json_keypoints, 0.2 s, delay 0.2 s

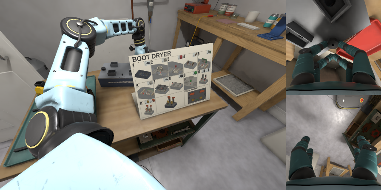R 381 -261 183, 0 0 -100, 0 100 0, 112, tips 19 -66 131, 19 66 131, -19 66 131, -19 -66 131. L 542 427 100, 2 -26 -97, 100 6 0, 21, tips 19 17 130, 19 -20 131, -19 -6 129, -19 4 129. Base. Head 42 48. Camera 111 52 471, 49 45 -74, 67 -74 0
{"right": {"points": [381.5, -261.0, 303.3, 381.3, -326.6, 183.2, 381.4, -194.9, 183.5], "thumb": [18.6, -65.8, 131.2], "index": [18.6, 65.7, 131.2], "middle": [-18.6, 65.7, 131.2], "ring": [-18.6, -65.7, 131.2]}, "left": {"points": [540.5, 458.0, 215.7, 562.7, 427.8, 99.9, 522.2, 425.6, 99.8], "thumb": [18.7, 17.2, 130.0], "index": [18.6, -19.5, 131.1], "middle": [-18.6, -5.7, 128.8], "ring": [-18.6, 4.3, 129.0]}, "base": [0.0, 0.0, 0.000], "head": [0.734, 0.839]}

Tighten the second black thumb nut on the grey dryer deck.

{"right": {"points": [381.5, -260.5, 303.5, 381.3, -326.1, 183.4, 381.4, -194.4, 183.6]}, "left": {"points": [547.2, 457.8, 216.2, 549.8, 424.2, 100.3, 525.5, 432.4, 100.3], "thumb": [18.6, -2.0, 121.2], "index": [19.6, 13.4, 114.2], "middle": [-18.6, 19.1, 112.9], "ring": [-18.6, -20.6, 112.4]}, "base": [0.2, 0.0, 0.000]}
